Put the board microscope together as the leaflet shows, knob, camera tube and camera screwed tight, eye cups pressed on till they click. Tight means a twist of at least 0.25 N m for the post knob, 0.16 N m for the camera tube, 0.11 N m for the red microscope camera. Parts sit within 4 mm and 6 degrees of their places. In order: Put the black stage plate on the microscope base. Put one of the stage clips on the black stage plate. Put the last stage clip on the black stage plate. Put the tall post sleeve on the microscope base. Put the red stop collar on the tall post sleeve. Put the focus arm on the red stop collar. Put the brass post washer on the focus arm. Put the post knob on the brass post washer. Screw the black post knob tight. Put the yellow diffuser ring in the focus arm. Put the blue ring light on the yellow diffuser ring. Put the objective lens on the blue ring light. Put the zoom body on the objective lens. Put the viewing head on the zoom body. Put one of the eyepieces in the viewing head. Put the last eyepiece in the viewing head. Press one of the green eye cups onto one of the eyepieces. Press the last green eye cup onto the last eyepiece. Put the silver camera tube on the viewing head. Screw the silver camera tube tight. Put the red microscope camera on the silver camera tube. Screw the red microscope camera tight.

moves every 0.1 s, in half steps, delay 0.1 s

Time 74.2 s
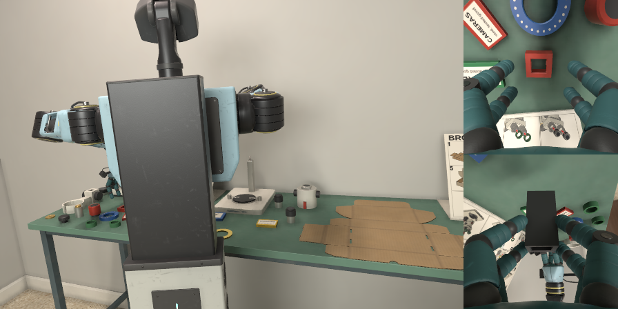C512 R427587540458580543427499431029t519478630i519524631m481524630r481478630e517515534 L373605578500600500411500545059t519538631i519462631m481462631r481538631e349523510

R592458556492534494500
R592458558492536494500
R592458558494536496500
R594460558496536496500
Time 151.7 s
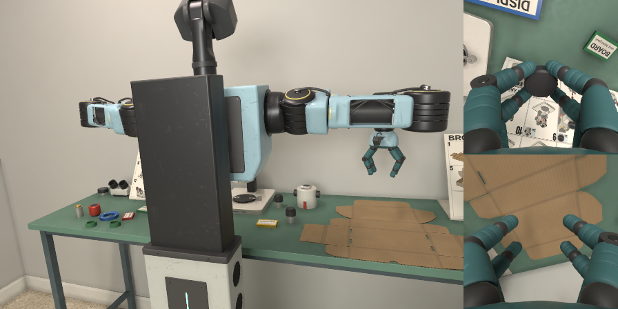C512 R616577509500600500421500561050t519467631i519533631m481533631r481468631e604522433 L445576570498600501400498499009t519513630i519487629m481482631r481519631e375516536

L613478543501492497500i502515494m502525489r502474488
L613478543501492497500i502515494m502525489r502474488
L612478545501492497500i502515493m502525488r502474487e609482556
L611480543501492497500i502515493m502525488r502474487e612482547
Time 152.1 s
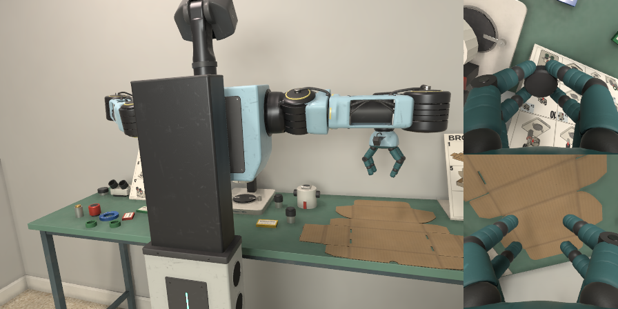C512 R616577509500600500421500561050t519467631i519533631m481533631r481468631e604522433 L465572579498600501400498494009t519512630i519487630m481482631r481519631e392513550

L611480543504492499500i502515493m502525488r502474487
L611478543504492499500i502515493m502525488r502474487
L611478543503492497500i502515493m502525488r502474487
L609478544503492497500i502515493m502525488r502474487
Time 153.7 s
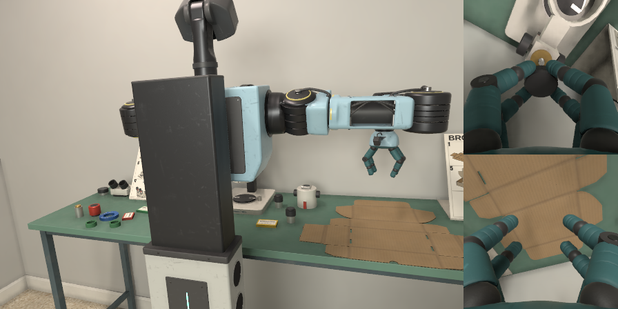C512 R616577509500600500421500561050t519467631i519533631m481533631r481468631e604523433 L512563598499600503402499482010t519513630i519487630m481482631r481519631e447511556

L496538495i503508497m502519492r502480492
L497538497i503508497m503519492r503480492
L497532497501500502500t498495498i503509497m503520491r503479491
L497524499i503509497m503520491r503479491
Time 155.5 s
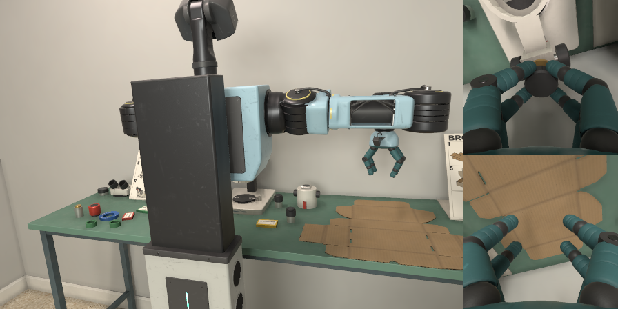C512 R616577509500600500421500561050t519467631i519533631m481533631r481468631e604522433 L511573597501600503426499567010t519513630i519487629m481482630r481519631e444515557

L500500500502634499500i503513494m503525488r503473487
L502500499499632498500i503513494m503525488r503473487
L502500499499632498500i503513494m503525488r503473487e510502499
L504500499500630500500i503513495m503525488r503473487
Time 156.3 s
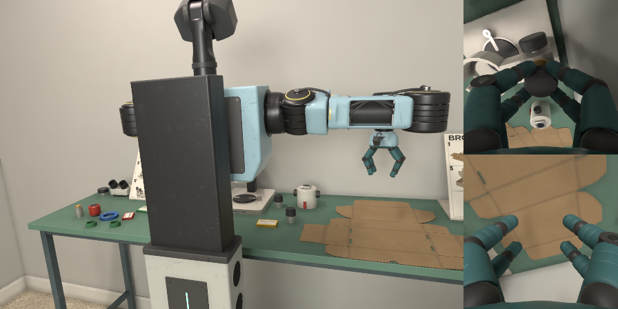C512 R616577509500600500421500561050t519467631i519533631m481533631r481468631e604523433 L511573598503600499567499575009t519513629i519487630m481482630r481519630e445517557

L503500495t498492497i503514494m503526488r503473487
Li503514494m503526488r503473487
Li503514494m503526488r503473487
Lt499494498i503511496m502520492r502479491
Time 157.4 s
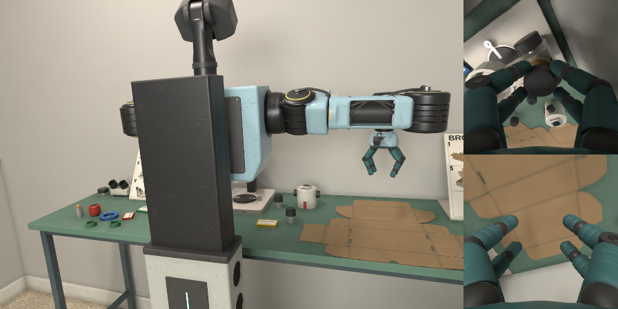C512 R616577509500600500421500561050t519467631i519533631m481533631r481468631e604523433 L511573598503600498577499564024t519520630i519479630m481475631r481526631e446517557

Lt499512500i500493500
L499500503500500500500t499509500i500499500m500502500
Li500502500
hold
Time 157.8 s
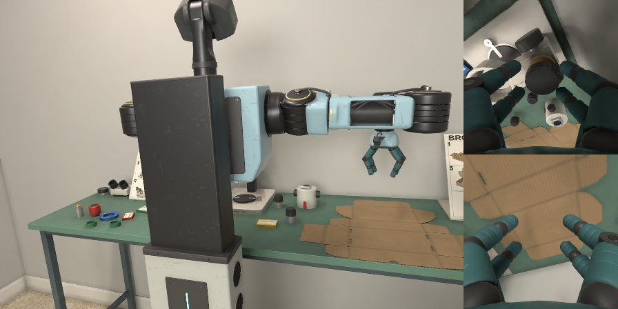C512 R616577509500600500421500561050t519467631i519533631m481533631r481468631e604522433 L511573597503600499577499564042t518529631i519470631m481472631r481528631e445517557

L501498504500494500500t500505500i500502500
L501496502501468504500
L501496502503436508500t500504500e517492494
L497496503500404506500t500503500
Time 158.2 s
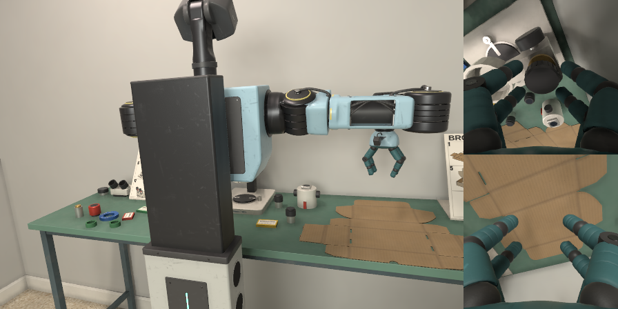C512 R616577509500600500421500562050t519467631i519533631m481533631r481468631e604522433 L512573597502600500570499571042t518530631i519472631m481472631r481527631e445517557

L494498506499384503500t500502500
L494500506498374501500t501501500e509494495
L494500502498370501500t501499500
L496498499500370500500t500497500
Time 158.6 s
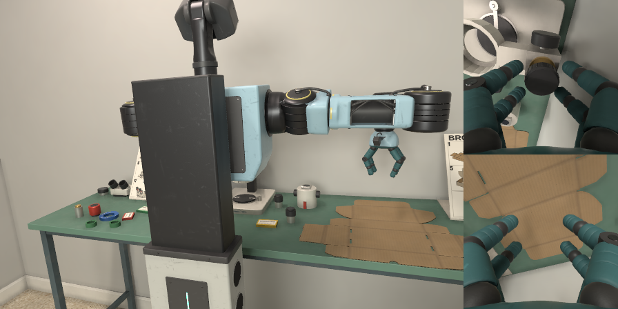C512 R616577509500600500421500561050t519467631i519533631m481533631r481468631e604522433 L512573598500600500509500600043t518532631i519473631m481473631r481524631e447516556

L498498501499370498500t500496500r500504500
L497500499499372498500e506496500
L497500497500372500500
L497498497500374500500t500499500
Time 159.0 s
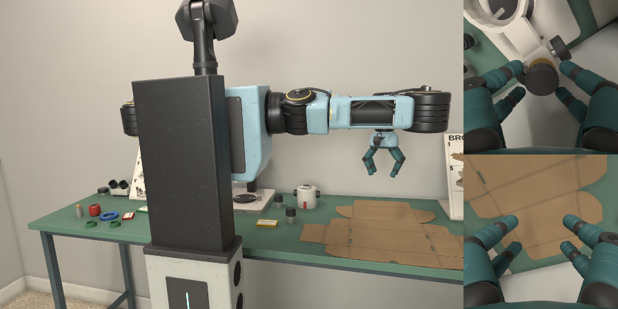C512 R616577509500600500421500561050t519467631i519533631m481533631r481468631e604522433 L512573598500600500435500576039t519528631i519473631m481473631r481527631e447516556

L497498497500374500500t500499500
L497498497499374498500r500499500e506498500
L497498499499372498500
L496498499499372498500
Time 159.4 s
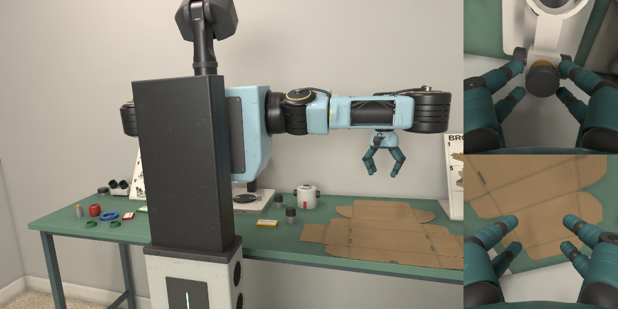C512 R616577509500600500421500561050t519467631i519533631m481533631r481468631e604522433 L512573598500600500400500508038t519527631i519473631m481473631r481527631e447515556

L496498499500372500500
L495500497500374500500e504498499
L497500497500374500500
L496498499502374499500
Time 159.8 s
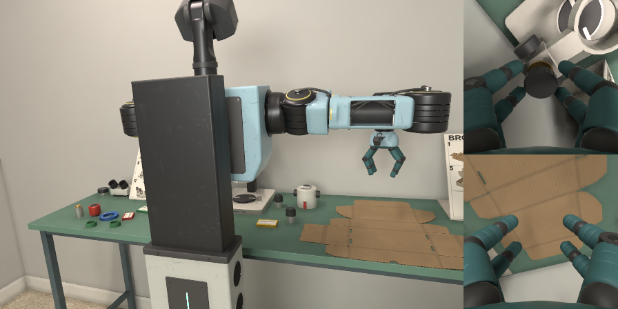C512 R616577509500600500421500561050t519467631i519533631m481533631r481468631e604523433 L512573597500600500424499435038t519527631i519473631m481474631r481527631e447515556

L497498503502372499500e506496498
L496500501500372500500
L497498499499372498500
L496498499499372498500e504492499
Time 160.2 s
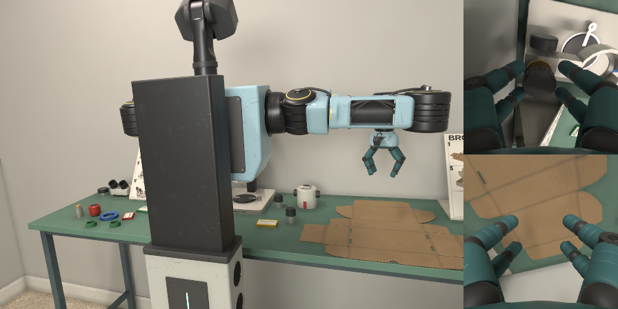C512 R616577509500600500421500561050t519467631i519533631m481533631r481468631e604522433 L512573597499600500492500400036t519527631i519475631m481473631r481527631e447514556

L496500501499372498500i500497501
L498500501500374500500
L492498509498370501500
L488498521490374495500i500505499m500505499
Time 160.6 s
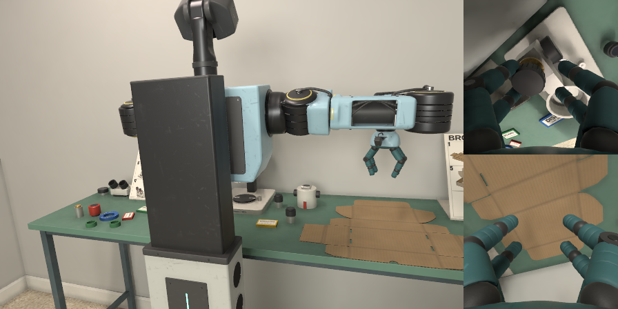C512 R617577507500600501421499562050t519467631i519533631m481533631r481468631e604522433 L513573594499600507559506420047t519527631i519464632m481468632r481527631e446512556

L483498531482384491500t500495500i500497498m500501499r500495500
L495510516497500499500t500504500i500510498m500499500r500504500 B500500500
Lr500505500
Li500506500
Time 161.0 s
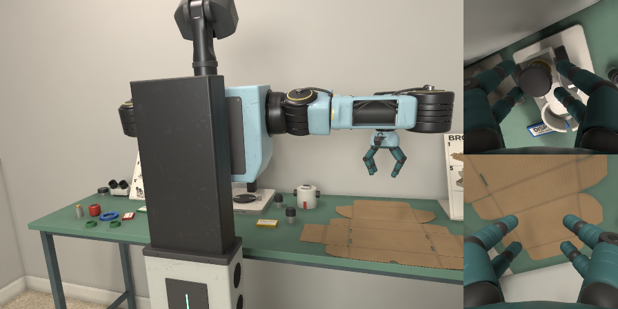C512 R616577508500600500421500562050t519467631i519533631m481533631r481468631e604522433 L513574596498598521570516430046t519527631i519465631m481470631r481526631e444510557

hold
hold
L496500501485496501500
L494500506488512502500
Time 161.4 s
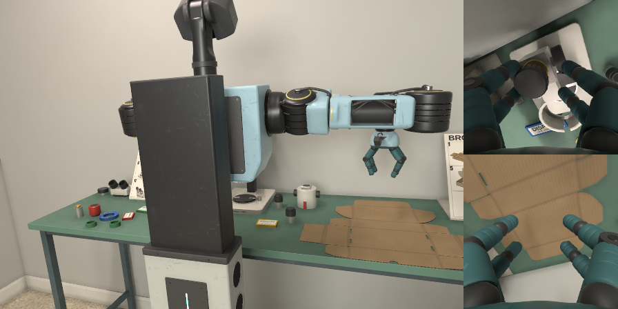C512 R616577508500600500421500562050t519467631i519533631m481533631r481468631e604522433 L513574596499598517571513431046t519531631i519469631m481469631r481531631e444511557

L491498509487530506500t500499500i500502500m500502500r500499500
L491496509484548509500t500495499i500507499m500507499r500493499
L490494508480562511500t500492498i500513497m500513497r500488497
L491494503482572510500t500497499i500505499m500504499r500496499
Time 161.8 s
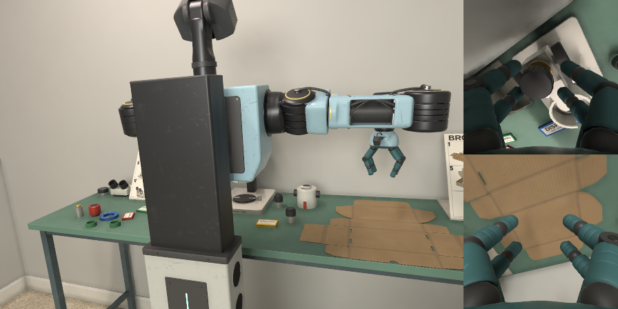C512 R616577509500600500421500562050t519467631i519533631m481533631r481468631e604522433 L512573597500599514555511417040t519528631i519472631m481472631r481528631e443511557

L489496499487578504500t500493499i500510498m500510498r500490498e504504501
L491496497488582502500t500501502i500496502m500497502r500503502
L493496498488584502500t500502501i500498501m500498501
L498498501484580503500t500503501i500495502m500494502
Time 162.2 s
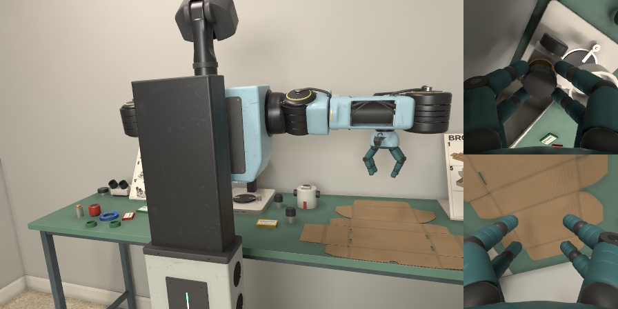C512 R616577509500600500421500562050t519467631i519533631m481533631r481468631e604523433 L511573598502600505510505401030t519524631i519478630m481478630r481522630e443512557

L499500503480570504500t500501500i500497500m500497500
L500500500484546503500i500498500
hold
hold
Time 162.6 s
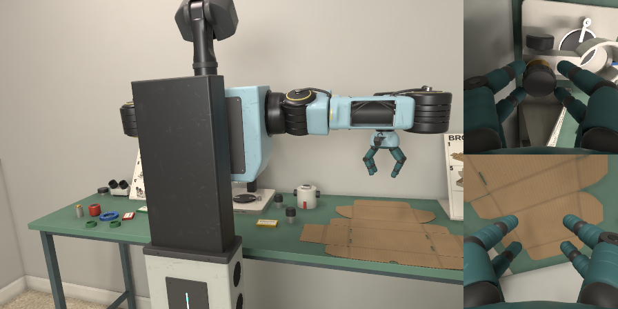C512 R617577508500600500421500562050t519467631i519533631m481533631r481468631e604523433 L511573598500600494472495404034t519526631i519476631m481474631r481525631e449515556

hold
Li500498500
hold
L496498501506504500500
L496496501513506500500
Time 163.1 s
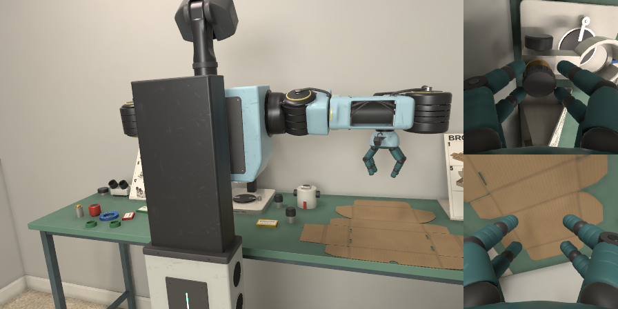C512 R616577509500600500421500562050t519467631i519533631m481533631r481468631e604523433 L511573598500600494471495405034t519526631i519475631m481474631r481525631e449516555

Li500498500
hold
Li500498500
hold
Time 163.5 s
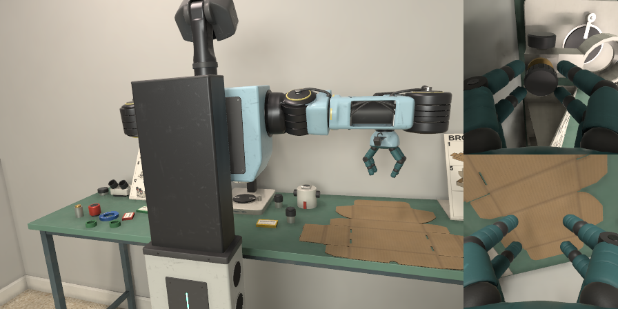C512 R616577509500600500421500562050t519467631i519533631m481533631r481468631e604523433 L511573598500600500468500405036t519526631i519474631m481474631r481525631e447514556

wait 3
L496498499
hold
hold
Lt500495500i500504500m500504500r500495500
Li500505500
L495500497m500504500r500495500
Lt500495500i500505500m500504500r500495500
Lt500495500i500505500m500504500r500495500
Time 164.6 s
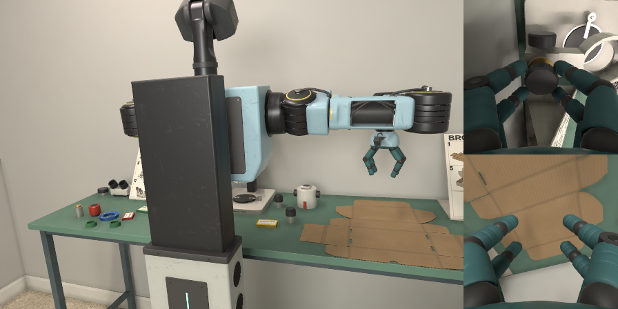C512 R616577509500600500421500562050t519467631i519533631m481533631r481468631e604523433 L511573598500600500468500405028t519522631i519478631m481477631r481521631e447514556

Lt500501500m500504500r500495500
L497498499t500501500i500499500m500504500r500495500
Li500499500m500504501r500499500
Lm500504501
Lt500496499i500507498m500504499r500493498
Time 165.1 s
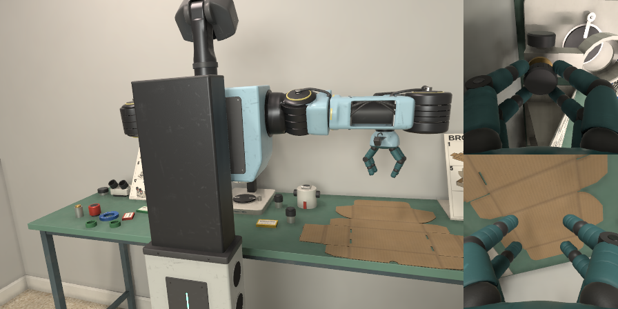C512 R616577509500600500421500562050t519467631i519533631m481533631r481468631e604523433 L511573598500600500468500405026t519521631i519479631m481482631r481518632e447514556

L497500499500516500500t500490497i500516495m500513495r500484494
L497500497500544500500t500484494i500524490m500521489r500475489
L495498497500576500500t500487495i500521492m500519491r500478490e502498499
L495498497500600500500t500491497i500517494m500515494r500483493
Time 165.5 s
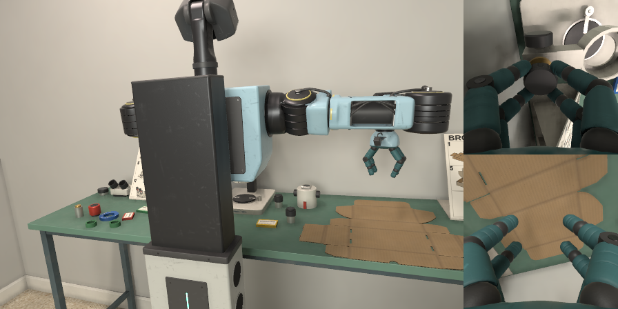C512 R616577509500600500421500562050t519467631i519533631m481533631r481468631e604523433 L511573598499600500454499411020t519518630i519482631m481484631r481515631e447515556

L495498497500614500500t500490496i500519492m500517492r500481491
L495498497500620500500t499488496i500521491m500519491r500479490
L495498497500622500500t499487495i500524489m500522489r500477488e504500499
L495498497500622500500
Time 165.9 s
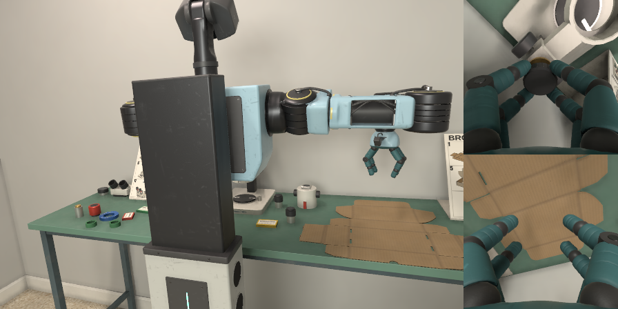C512 R617577509500600500421500562050t519467631i519533631m481533631r481468631e604522432 L511573598500600500408500461019t519517630i519481631m481484631r481515631e446515556

L495498497500622500500r500477489
L495498497498622501500m500521490
L493498498498622501500
L493498498500622500500e504500499
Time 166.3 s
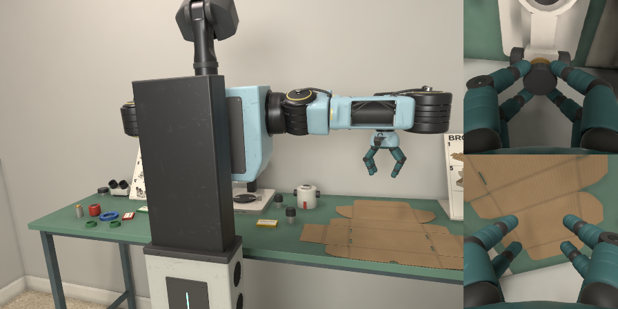C512 R617577509500600500421500562050t519467631i519533631m481533631r481468631e604523432 L511573598500600500406500535019t519517630i519482631m481484631r481514631e446515556

L493498498500622500500
L493498498500622500500
L491498499501622502500
L491498499500622500500
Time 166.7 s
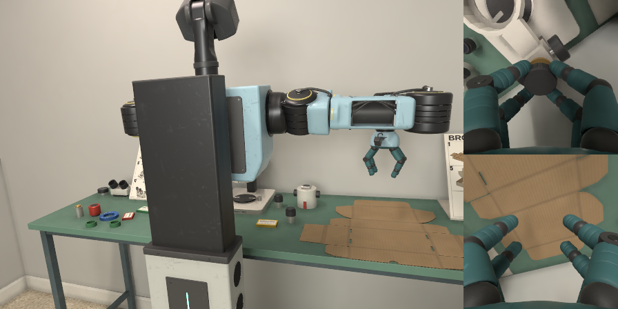C512 R617577509500600500421500562050t519467631i519533631m481533631r481468631e604522432 L512573598500600500456500590019t519517630i519482631m481484631r481514631e446516556

L491498499500614500500e506496498
L491498499500602500500e506494498
L492498501502576499500e506498500
L490498501502544499500
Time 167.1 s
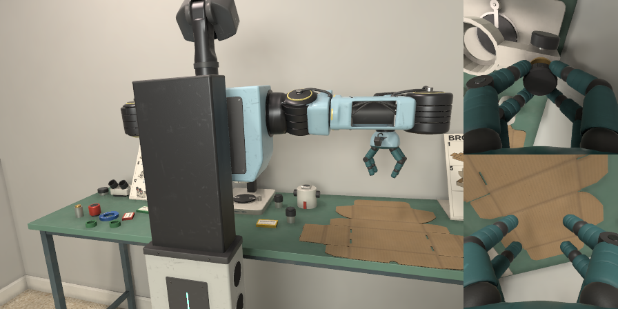C512 R617577509500600500421500562050t519467631i519533631m481533631r481468631e604523432 L512573598500600499522501597019t519517630i519482631m481484631r481514631e446516556

L490498501
hold
hold
L489498499506498500500t500491497i500518493m500516493r500483493
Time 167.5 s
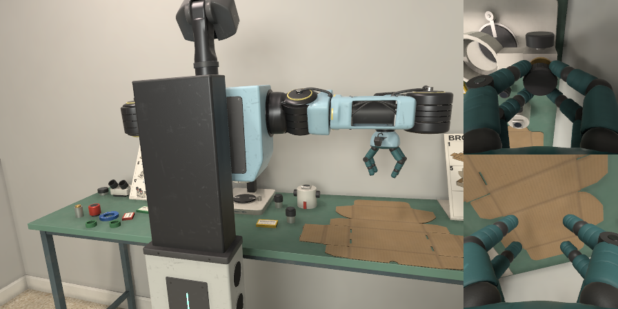C512 R617577508500600500421500562050t519467631i519533631m481533631r481468631e604522433 L512573598500600500535500594019t519517630i519482631m481484631r481514631e446516557

L489498497512498498500t500497499i500506498m500506498r500494498
L489498497515498495500t500501500i500499500m500499500r500501500
L489498497515494495500t500503500i500497500m500496500r500503500
L491498499511470494500t500504500i500495500m500495500r500504500
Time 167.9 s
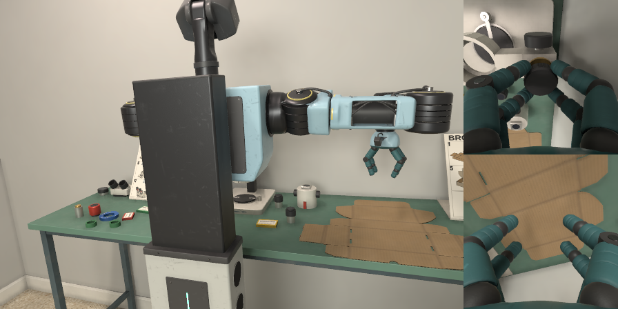C512 R617577509500600500421500562050t519467631i519533631m481533631r481468631e604522433 L511573598502600506535493593022t519519630i519481631m481484631r481517631e443515557

L491498499508442491500t500507500i500492500m500491500r500509499
L493500498503412489500t500505500i500495500m500491500r500509499
L496500499498394488500r500508499e499498498
L499500498496386487500m500498500r500503499
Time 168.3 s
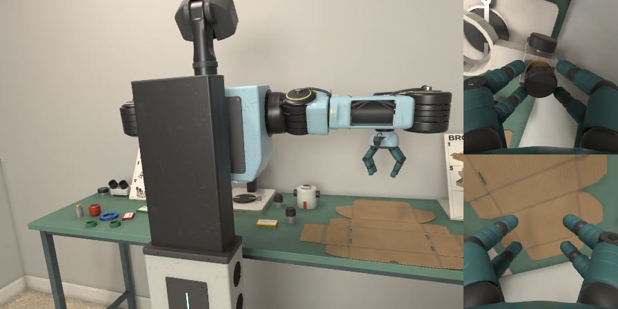C512 R616577509500600500421500562050t519467631i519533631m481533631r481468631e604522433 L510573598504599512498488599034t519525630i519475631m481475631r481526631e439515558

L499498498496384487500r500499500
L499498498496382487500
L497498499495382485500t500500501e499498498
L496498499495384485500
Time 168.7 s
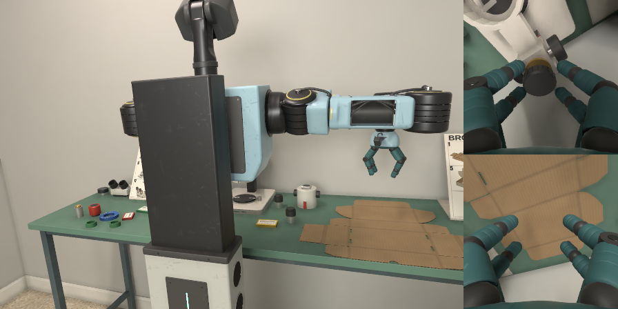C512 R617577509500600500421500562050t519467631i519533631m481533631r481468631e604522433 L511573598503599512432494573035t519526630i519474631m481474631r481526631e440515558

L496498499496384487500
L497498499496384487500
L497500497496382487500e506498500
L497500497497382486500
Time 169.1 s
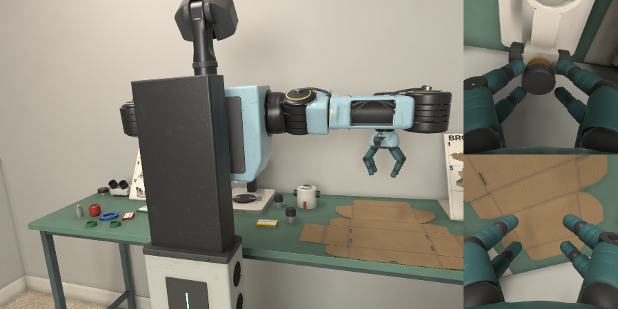C512 R616577509500600500421500562050t519467631i519533631m481533631r481468631e604522433 L511573598503599511401502510035t519526631i519474631m481474631r481526631e440515558

L497498499497384486500
L497498499497384484500
L497498499494386487500e508496497
L498500501485394494500
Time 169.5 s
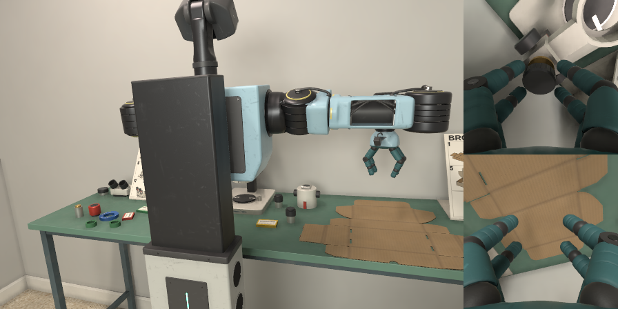C512 R616577509500600500421500562050t519467631i519533631m481533631r481468631e604522433 L511573598504599512419510442035t519526631i519474631m481474631r481526631e440515558

L499498503475410502500t499494499i500504500m500504500r500496500
L499500503478442503500
Lm500504500r500496500
Lt500501500i500504500m500504500r500496500
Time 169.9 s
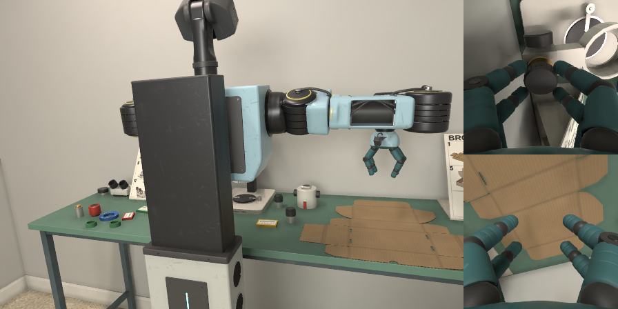C512 R617577509500600500421500562050t519467631i519533631m481533631r481468631e604522433 L511573598500600500457500410028t518521631i519477631m481477631r481523631e446515557

Lt500501500i500504500m500504500r500496500
Lm500504500r500496500
L497498497i500499500m500504500r500496500
Lm500504500r500496500
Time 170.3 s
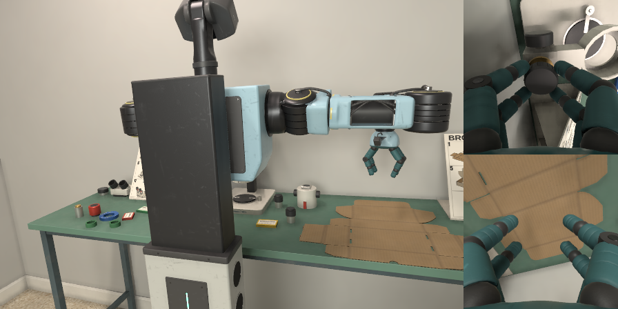C512 R616577509500600500421500562050t519467631i519533631m481533631r481468631e604522433 L511573598500600500458500409027t518523631i519480631m481481631r481519631e446516556

L497498497m500504500r500496500
Lm500504500r500501500
L497500499500504500500t500496499i500507498m500506498r500494498
L497500499500528500500t500492498i500513497m500511496r500488496
L497500499500556500500t500490497i500515495m500513494r500485494
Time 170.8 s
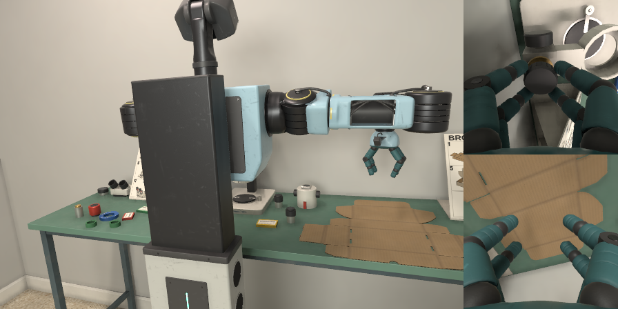C512 R616577509500600500421500562050t519467631i519533631m481533631r481468631e604522433 L511573598500600500458500409027t518522631i519479631m481484631r481517631e446516556

L497498497500586500500t500490497i500516495m500515494r500484494
L497498497500604500500t500490497i500517494m500515494
L497498497500614500500t500489496i500520492m500517492r500483492e501498497
L497498497500618500500t500488496i500522491m500519491r500482492
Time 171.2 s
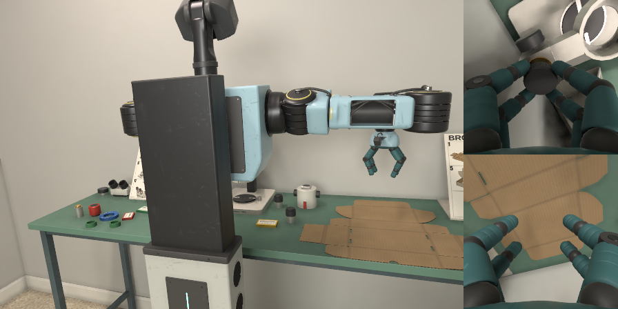C512 R617577509500600500421500562050t519467631i519533631m481533631r481468631e604522433 L511573598500600500422500437023t519520630i519481630m481486630r481514630e446516556

L496498495500618500500t500487495i500523490m500520490r500481491
L496498495500618500500
L494498496500618500500
L494498496500618500500e508500499
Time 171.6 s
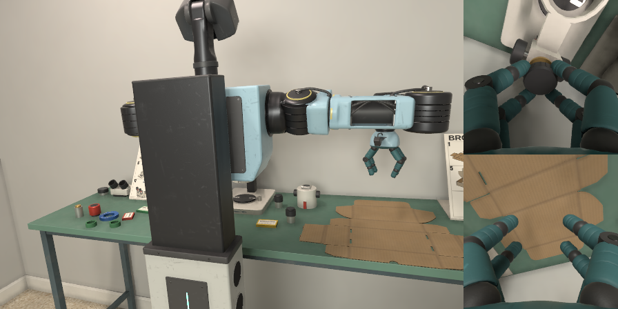C512 R617577509500600500421500562050t519467631i519533631m481533631r481468631e604522432 L511573599500600500400500504022t519519630i519481630m481487630r481513630e446517557

L494498496501618502500
L492498496501618502500
L492498496501618502500
L491498497500618500500
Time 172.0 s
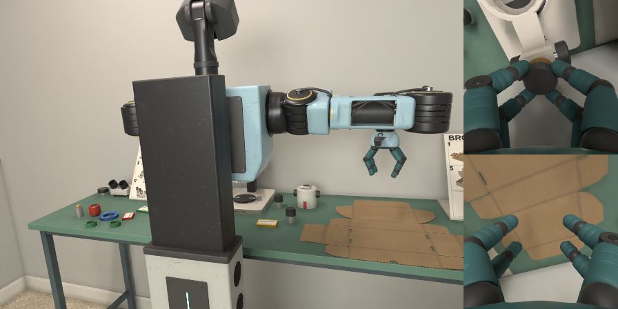C512 R617578509500600500421500562050t519467631i519533631m481533631r481468631e604522432 L512573599500600500428500570022t519519630i519481630m481487630r481513630e446517556

L491498497500618500500e506498500
L491498497500616500500e506496500
L489498499501606502500
L489498499501590502500
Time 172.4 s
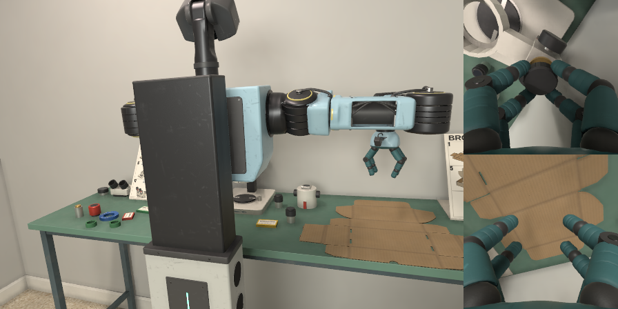C512 R617578509500600500421500562050t519467631i519533631m481533631r481468631e604523432 L512573598500600500493500600021t519519630i519481630m481487630r481513630e446517556

L489498499500558500500
hold
hold
hold
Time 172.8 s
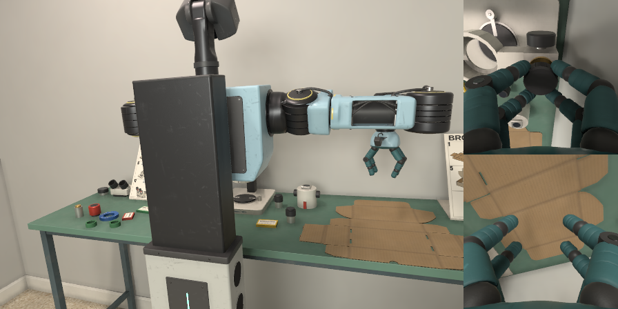C512 R617578508500600500421500562050t519467631i519533631m481533631r481468631e604522433 L512573598500600499534500594021t519519630i519481630m481487630r481513630e446517556

hold
L487498500506498500500t499494498i500512496m500510496r500491496
L487498498512498498500t500499500i500499500m500499500r500499500
L487498498515498495500t500502500i500498500m500498500r500502500
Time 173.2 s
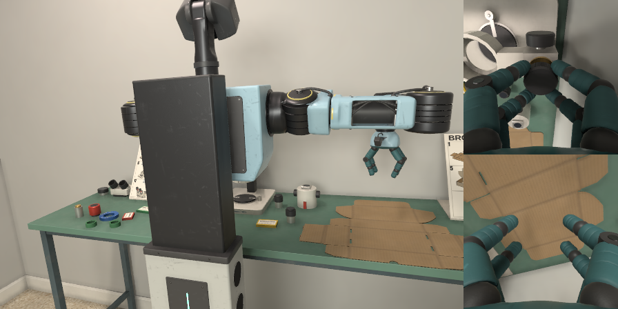C512 R617578509500600500421500562050t519467631i519533631m481533631r481468631e604522433 L512573598500600501535499594022t519519630i519481630m481487630r481514630e446517557

L489498499517494494500t500503500i500496500m500496500r500503500
L489498499513470494500t500504500i500496500m500495500r500503500
L489498499508442491500m500496500e486494503
L492498501501414489500t500501500i500499500m500497500r500502499e491494499
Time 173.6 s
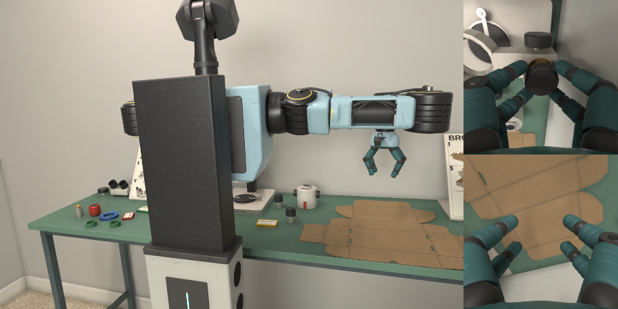C512 R617577509500600500421500562050t519467631i519533631m481533631r481468631e604522433 L511573598503599510526489596030t519523630i519477630m481482630r481518631e440517558

L492498501498394488500t500498500e502494499
L494498500496384487500
L495498497496380487500r500499499
L496498499496382487500
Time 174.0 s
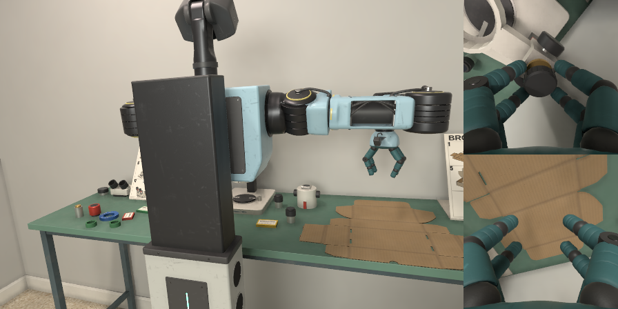C512 R616577509500600500421500562050t519467631i519533631m481533631r481468631e604523433 L511573598504599512463491593030t519522630i519476630m481478630r481520630e439516558

L496498499496384487500m500503500r500498500
L496498499496384487500m500504499r500498500e504496499
L497498497497382484500m500505499
L497498499497382486500
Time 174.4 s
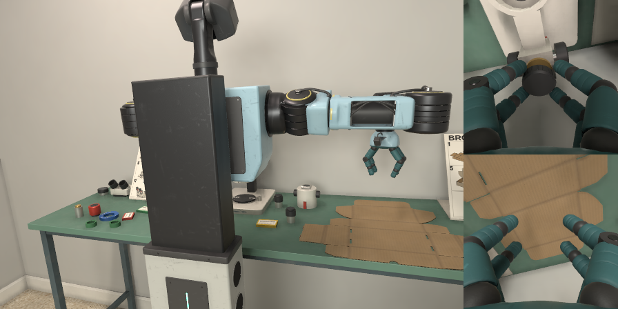C512 R616577509500600500421500562050t519467631i519533631m481533631r481468631e604523433 L511573598503599511411498545029t519522630i519476630m481478631r481519630e439516558

L497500497496384487500m500505499
L496500499495384485500m500505499
L495500497495384485500m500505499e500500500
L495498497495384485500
